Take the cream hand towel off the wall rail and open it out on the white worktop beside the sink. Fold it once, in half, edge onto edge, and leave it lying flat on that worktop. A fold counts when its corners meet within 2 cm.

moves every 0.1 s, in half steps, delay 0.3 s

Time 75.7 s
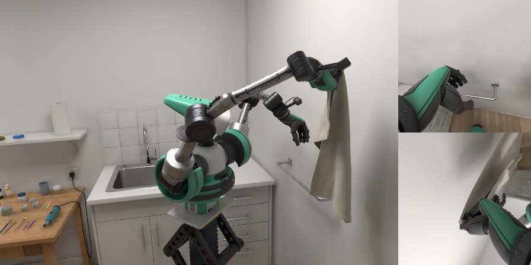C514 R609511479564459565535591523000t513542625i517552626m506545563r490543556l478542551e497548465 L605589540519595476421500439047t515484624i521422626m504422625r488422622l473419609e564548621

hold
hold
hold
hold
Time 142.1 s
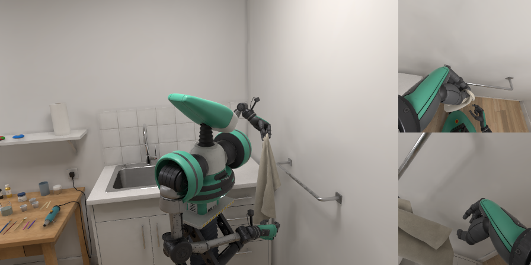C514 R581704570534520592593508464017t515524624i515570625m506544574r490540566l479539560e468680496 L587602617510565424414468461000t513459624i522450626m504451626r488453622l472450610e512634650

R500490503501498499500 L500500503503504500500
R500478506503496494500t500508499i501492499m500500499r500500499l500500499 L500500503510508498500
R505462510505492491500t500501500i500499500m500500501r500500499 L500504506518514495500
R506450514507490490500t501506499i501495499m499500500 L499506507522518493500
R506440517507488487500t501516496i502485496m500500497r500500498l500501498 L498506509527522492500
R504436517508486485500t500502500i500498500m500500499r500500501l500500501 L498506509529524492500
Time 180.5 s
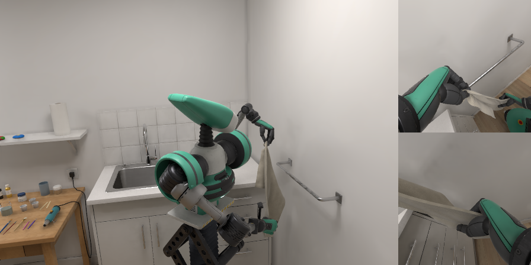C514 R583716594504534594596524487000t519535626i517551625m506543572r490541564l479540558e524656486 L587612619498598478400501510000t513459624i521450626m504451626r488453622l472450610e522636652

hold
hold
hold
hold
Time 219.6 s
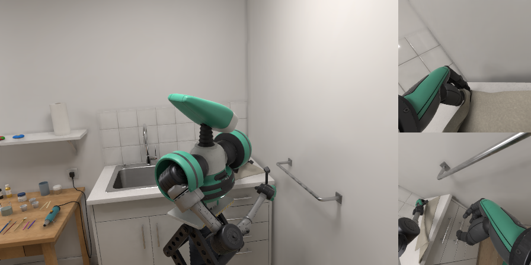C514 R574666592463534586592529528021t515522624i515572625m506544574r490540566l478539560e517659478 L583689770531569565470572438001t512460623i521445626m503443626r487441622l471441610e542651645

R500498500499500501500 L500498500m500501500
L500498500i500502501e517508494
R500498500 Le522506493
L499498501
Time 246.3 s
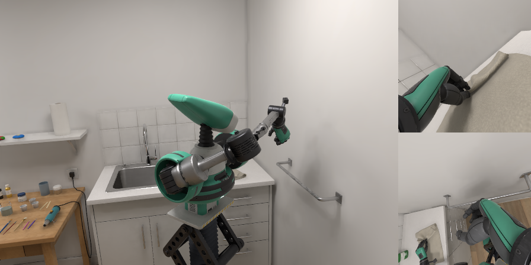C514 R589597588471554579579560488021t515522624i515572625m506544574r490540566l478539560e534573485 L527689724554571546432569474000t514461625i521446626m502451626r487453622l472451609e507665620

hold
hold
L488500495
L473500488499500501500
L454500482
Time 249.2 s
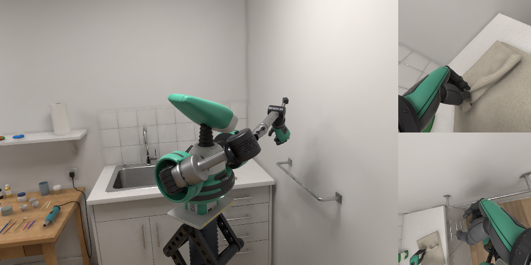C514 R589597588471554579579560488021t515522624i515572625m506544574r490540566l478539560e534573485 L511683723512595528409522464000t515461625i521447626m502451626r487453622l472451609e499658623

L570494537501500514500
L572498536506500508500
L574498535509500505500
L575498534510500504500
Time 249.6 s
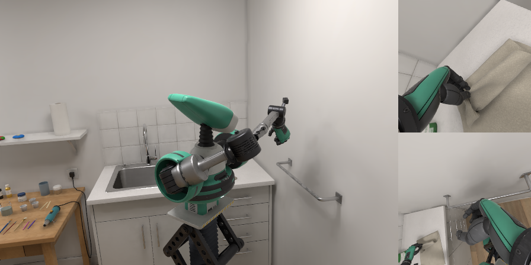C514 R590597588471554579579560488021t515522624i515572625m506544574r490540566l478539560e534573485 L523680731495597523407504463000t515462625i521447626m503451626r487453622l472451609e502653632

L575498534510500504500
L574498535510502504500t506457475e544498524
L574498535511500502500
L572500534509500502500
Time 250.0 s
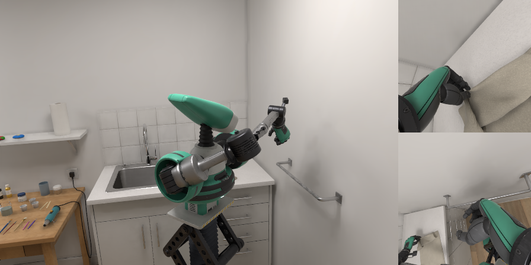C514 R590597588471554579579560488021t515522624i515572625m506544574r490540566l478539560e534573485 L537680738491596527407502463000t515462625i521447626m503451626r487453622l472451609e509651638

L566498531509500502500
L549498523509500502500
L532498516
L515498508
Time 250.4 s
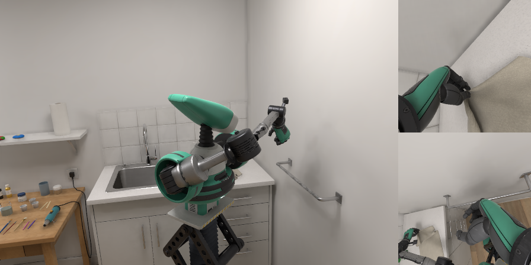C514 R590597588471554579579560488021t515522624i515572625m506544574r490540566l478539560e534573485 L554680746489594534407502464000t515462625i521447626m503451626r487453622l472451609e518650643

L504498501
hold
hold
hold
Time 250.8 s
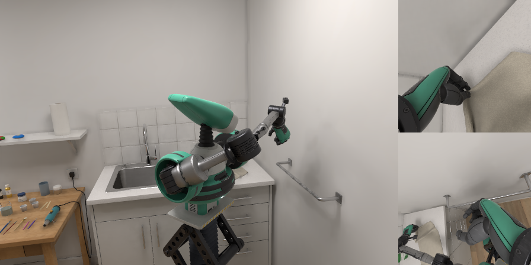C514 R590597588471554579579560488021t515522624i515572625m506544574r490540566l478539560e534573485 L560680749488592536407502464000t515462625i521447626m503451626r487453622l472451609e523648646

hold
hold
hold
hold
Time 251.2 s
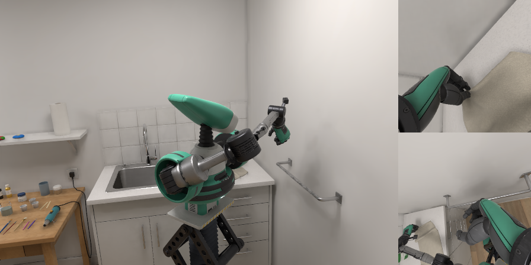C514 R590597588471554579579560488021t515522624i515572625m506544574r490540566l478539560e534573485 L560680749488592536407502464000t515461625i521447626m503451626r487453622l472451609e523649645

L511502502
L526504505
L549510509497500500500
L564514510496500499500
L573514510497500497500
L571514508497500494500
L565512503497502492500
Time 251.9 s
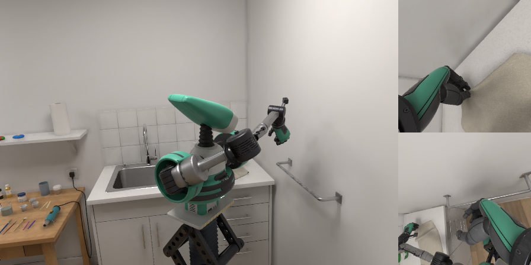C514 R589597588471554579579560488021t515522624i515572625m506544574r490540566l478539560e534573485 L565682750488593536407502464000t515461625i521447626m503451626r487453622l472451609e526647647

L559510497497502489500
L552508493497500489500
L548508492495500487500
L538506494497500489500
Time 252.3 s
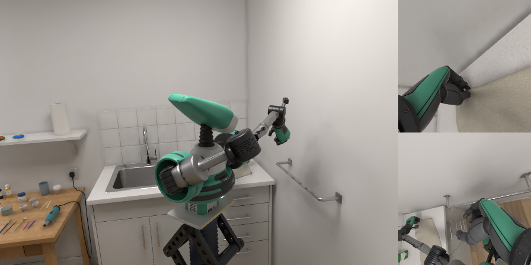C514 R590597588471554579579560488021t515522624i515572625m506544574r490540566l478539560e534573485 L579685752491594533407504464000t515461625i521447626m503451626r487453622l472451609e536644650

L525504496498500493500
hold
L503498500
hold
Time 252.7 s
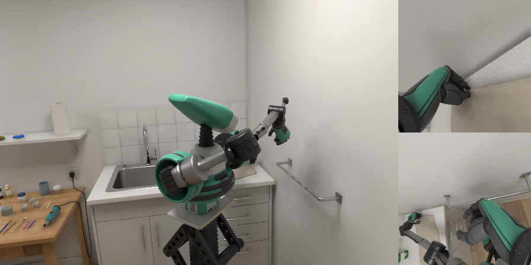C514 R590597588471554579579560488021t515522624i515572625m506544574r490540566l478539560e534573485 L591687750500595530407511464000t515461625i521447626m503451626r487453622l472451609e541643651

hold
L494492497501504499500
L485482492503506500500
L470470486506510497500
L455460481508512494500
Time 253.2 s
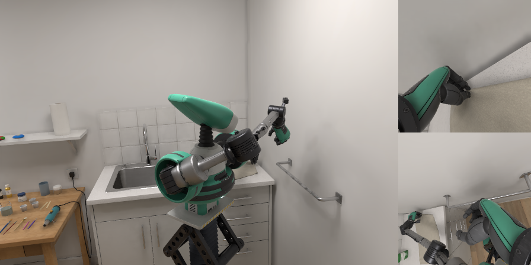C514 R590597588471554579579560488021t515522624i515572625m506544574r490540566l478539560e534573485 L592687750501596529407512464000t515461625i521447626m503451626r487453622l472451609e542643651

L439462474511512491500
L432470470511512488500e450542465
L425482469508510488500
L424492468504508490500
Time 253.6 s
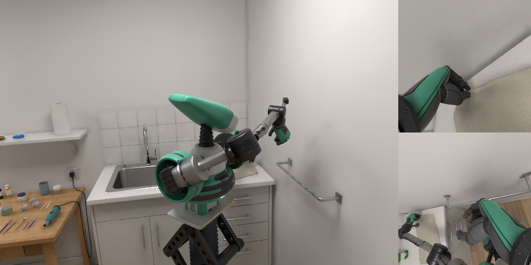C514 R590597588471554579579560488021t515522624i515572625m506544574r490540566l478539560e534573485 L587682748505594533406516471000t515461625i521447626m503451626r487453622l472451609e535647648

L419498467504508493500
L418500468503506494500
L418500468
L418500468500502497500
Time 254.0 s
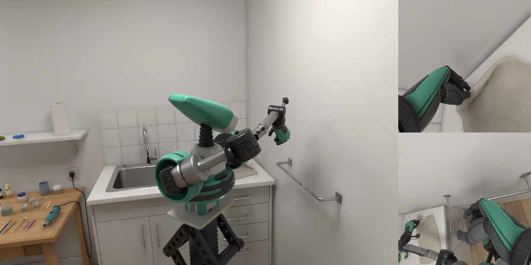C514 R590597588471554579579560488021t515522624i515572625m506544574r490540566l478539560e534573485 L572677742515591539405524479000t515461625i521447626m502451626r487453622l472451609e525655641

L418500468
L419502470e468508473
L419500470497500500500e469506474
L419502470e468504473
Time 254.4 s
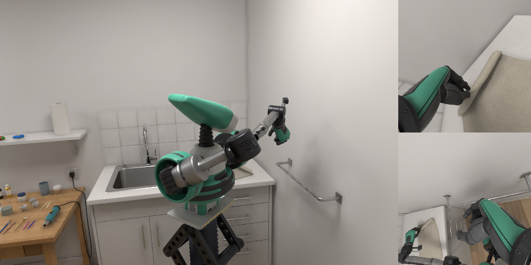C514 R590597588471554579579560488021t515522624i515572625m506544574r490540566l478539560e534573485 L555676735518590541406528482000t515461625i521446627m502451626r487453622l472451609e515659633

L419500470e466500475
L425500472e469498477
L442500480
L464500486
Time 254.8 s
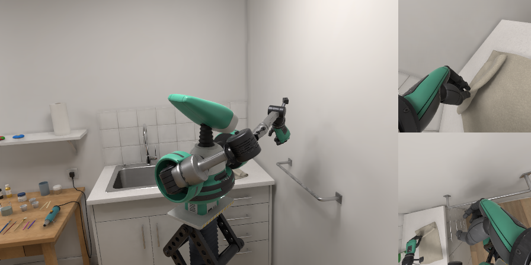C514 R590597588471554579579560488021t515522624i515572625m506544574r490540566l478539560e534574485 L540676729519590540406528482000t515461625i521446627m502451626r487453622l472451609e508661627

L483500492
hold
hold
hold
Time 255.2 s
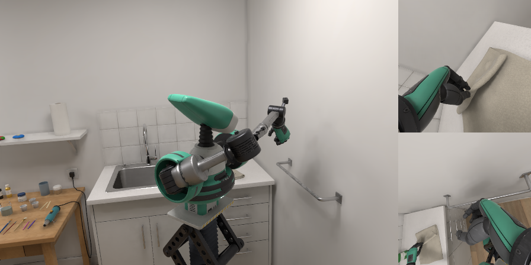C514 R589597588471554579579560488021t515522624i515572625m506544574r490540566l478539560e534573485 L525676724519590540406528482000t515461625i521446627m502451626r487453622l472451609e503661623

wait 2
L490500496
L476502491
L453504484500498497500
L437506477500498494500
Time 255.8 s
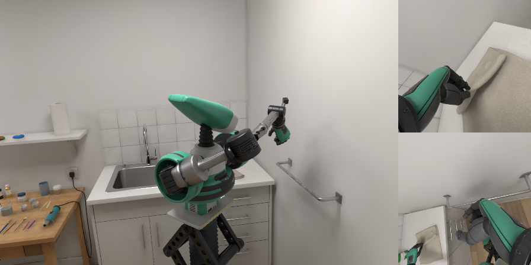C514 R590597588471554579579560488021t515522624i515572625m506544574r490540566l478539560e534573485 L524676724518590540406528482000t515461625i521446627m502451626r487453622l472451609e503660623

L429510473498498493500e487500485
L431512475e493500490
L440518477497498494500e497502494
L447522481497498494500e490496493
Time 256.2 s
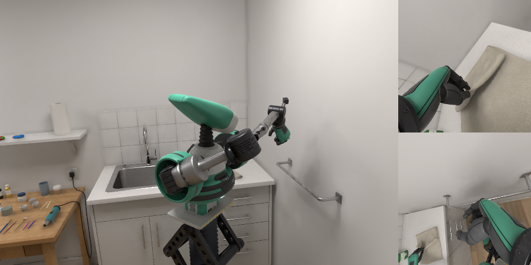C514 R590597588471554579579560488021t515522624i515572625m506544574r490540566l478539560e534573485 L514678720520589540407530481000t515461625i521446627m502451626r487453622l472451609e500660621

L453526484497496494500e485494492
L458524486497496494500e484492491
L470520489
L480512492
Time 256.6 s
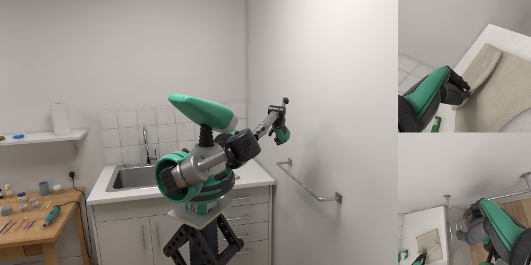C514 R590597588471554579579560488021t515522624i515572625m506544574r490540566l478539560e534574485 L501682715524589539408534479000t515461625i521446627m502451626r487453622l472451609e498660619

L490504496500500500500
hold
L500500500
hold
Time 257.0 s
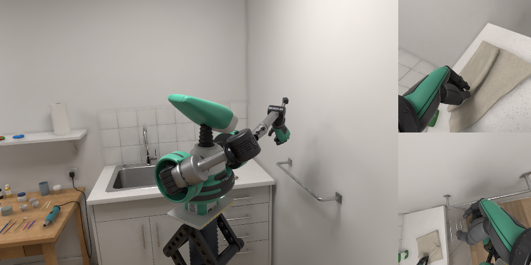C514 R589597588471554579579560488021t515522624i515572625m506544574r490540566l478539560e534574485 L496685713525589539409536477000t515461625i521446627m502451626r487453622l472451609e495659618

L500500500
L496504499
L490510496
L487512493
L487512493
hold
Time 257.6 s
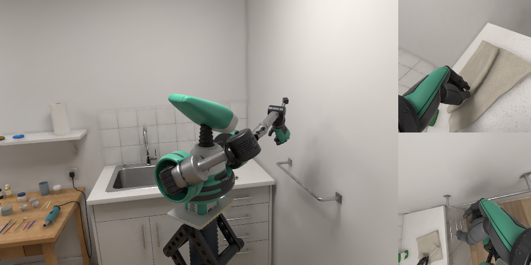C514 R590597588471554579579560488021t515522624i515572625m506544574r490540566l478539560e534573485 L495686713525589539409536477000t515461625i521446627m502451626r487453622l472451609e495659618

L496502499
hold
hold
Lt506458476
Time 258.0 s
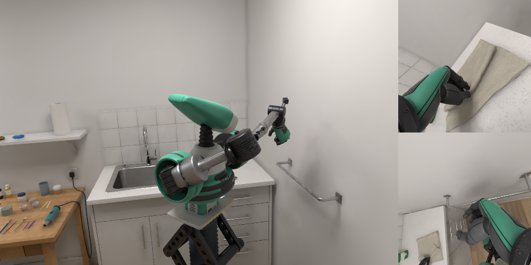C514 R590597588471554579579560488021t515522624i515572625m506544574r490540566l478539560e534573485 L493688712525589539409536477000t515461625i521446627m502451626r487453622l472451609e495658617

Lt504468484i498519491m502507495r500496500l499496500
Lt502490496i499500499m501494499r500489501l499489501
Lt500507500i499492499m500485501r500486501l500484500
Lt500510500i499490499m501487500r501491499
Lt500512500i500492498m502490499r500492499l501494499
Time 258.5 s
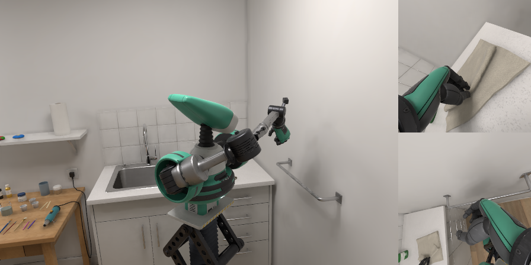C514 R590597588471554579579560488021t515522624i515572625m506544574r490540566l478539560e534573485 L493688712525589539409536477000t515461625i522446627m503450626r487451622l472449609e495658617

Lt500506500i500496499m501497499l501497500
Lt500501500
Li500501501m500501500l500499500
Lm500501500
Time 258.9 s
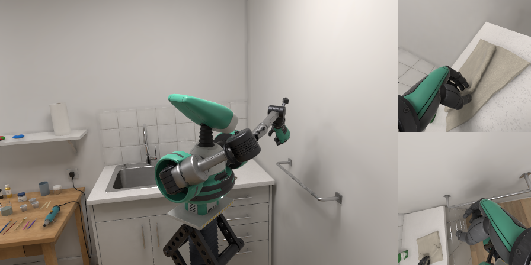C514 R590597588471554579579560488021t515522624i515572625m506544574r490540566l478539560e534573485 L493688712525589539409536477018t515469624i521436625m504436626r488439621l472435609e495658617

hold
hold
L493500496
L484500494499500501500
L473498488497498506500
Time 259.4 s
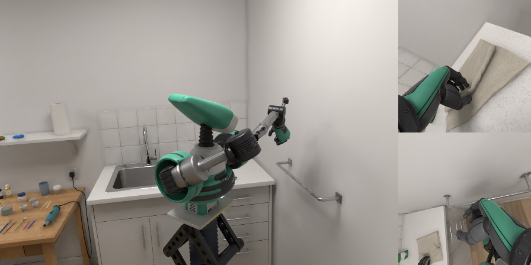C514 R590597588471554579579560488021t515522624i515572625m506544574r490540566l478539560e534573485 L493688712525589539409536477020t515470624i521436626m504436625r487436622l473434609e495658617

L465498487498498509500t500497500i500504500m500503500r500503500l500503500
L464494486499500507500t500496499i500503499m500501499r500506500l500506500
L467486486497500506500t502483495i500510497m500504498r500506500l500506500
L473470488t500499500i500501500m500501500r500502500l500502500
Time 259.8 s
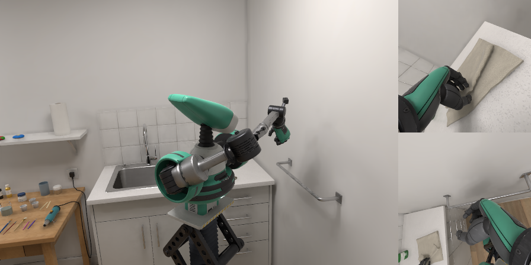C514 R590597588471554579579560488021t515522624i515572625m506544574r490540566l478539560e534573485 L489688710522590538409533476019t515470624i521436626m504436625r487436622l472434609e493658617

L478456491499500504500t501491497i500506498m500503499r500503500l500503500
L486456495t502483492i499510496m500506498
L490464496499500501500t500504502i500498501m500499501r500499500l500499500
L496482499t500499500i500501500m500500501r500501500l500501500
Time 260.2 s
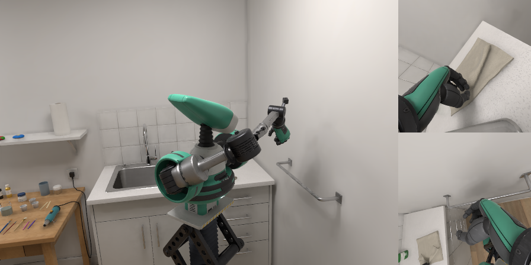C514 R590597588471554579579560488021t515522624i515572625m506544574r490540566l478539560e534573485 L482684708519591537408529476006t516462623i521442625m504439624r487441622l472440609e490655616

Lt499510504i501496502m500498502r500497500l500497500
hold
L500498500
hold
